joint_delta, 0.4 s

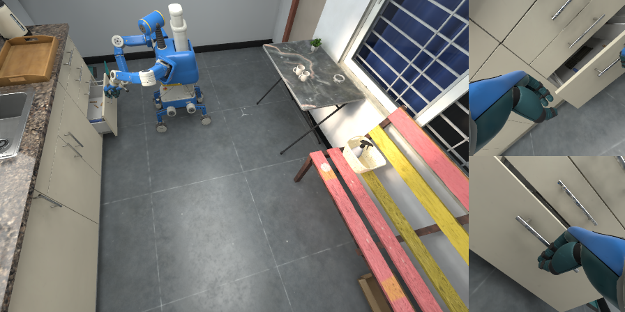R joints 95 23 -123 99 25 -65 135, 591 -2 185, 30 -1 -95, 95 0 30, 0, tips 14 40 124, 22 48 125, 4 48 124. L joints 124 93 -125 128 72 -49 64, 518 278 424, 0 0 -100, -100 1 0, 15, tips 15 -32 124, 21 -62 125, 4 -62 126. Torso joints 159. Base. Camera 9 1825 1683, -20 -50 -84, -96 28 6

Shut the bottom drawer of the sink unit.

R480480491379469556487500t500505498i500502500m500503501 L501500500499503499498499t500500500i500500500m500499499 T498 B500500500
